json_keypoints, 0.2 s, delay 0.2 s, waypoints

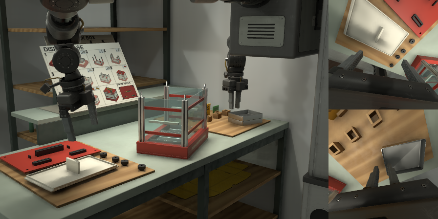R 439 -449 92, 0 0 -100, -35 -94 0, 25. L 496 366 155, -5 -17 -98, 28 -95 15, 110. Base. Camera -358 1064 454, 61 -76 -22, -78 -62 0
{"right": {"points": [438.7, -449.6, 211.9, 446.5, -428.6, 91.9, 430.9, -470.4, 91.8]}, "left": {"points": [502.1, 386.8, 273.3, 514.3, 304.3, 165.3, 477.9, 427.4, 145.3]}, "base": [0.0, 0.0, 0.000]}

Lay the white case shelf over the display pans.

{"right": {"points": [438.5, -449.5, 212.7, 446.6, -428.7, 92.8, 430.6, -470.3, 92.7]}, "left": {"points": [516.8, 385.3, 287.2, 520.4, 311.1, 172.7, 506.9, 440.1, 162.6]}, "base": [0.0, 0.0, -0.001]}
